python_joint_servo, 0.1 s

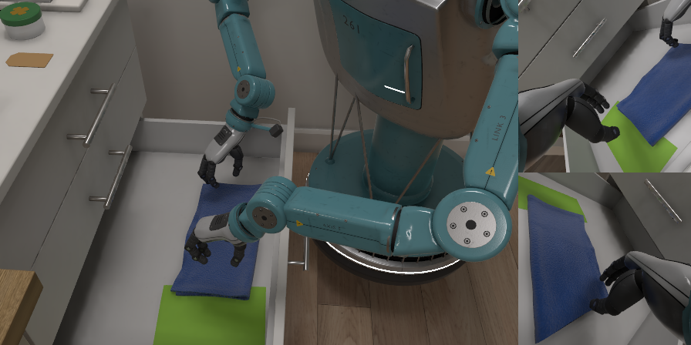R joints 21 48 -63 113 -21 -63 91, 373 -228 357, -6 1 -100, 99 -16 -6, 40, tips 15 19 124, 21 75 126, 4 74 125. L joints 68 23 -78 89 38 -44 12, 555 -2 441, 0 0 -100, -55 83 0, 41, tips 15 -19 124, 21 -74 125, 4 -75 125. Torso joints 22. Camera 861 479 1227, -45 -54 -71, -76 65 -1
right.servo_j([0.366, 0.839, -1.100, 1.967, -0.375, -1.093, 1.587])
right.gripper.move(0.040)
right.move_thumb(0.015, 0.019, 0.124)
right.move_index(0.021, 0.075, 0.126)
right.move_middle(0.004, 0.074, 0.125)
left.servo_j([1.191, 0.395, -1.365, 1.546, 0.665, -0.770, 0.216])
left.gripper.move(0.041)
left.move_thumb(0.015, -0.019, 0.124)
left.move_index(0.021, -0.074, 0.125)
left.move_middle(0.004, -0.075, 0.125)
torso.move(0.022)

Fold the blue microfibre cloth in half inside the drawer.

right.servo_j([0.388, 0.888, -1.138, 1.974, -0.366, -0.985, 1.501])
right.move_index(0.021, 0.074, 0.125)
right.move_middle(0.004, 0.075, 0.125)
left.servo_j([1.227, 0.547, -1.367, 1.693, 0.785, -0.775, 0.123])
left.move_middle(0.005, -0.075, 0.125)
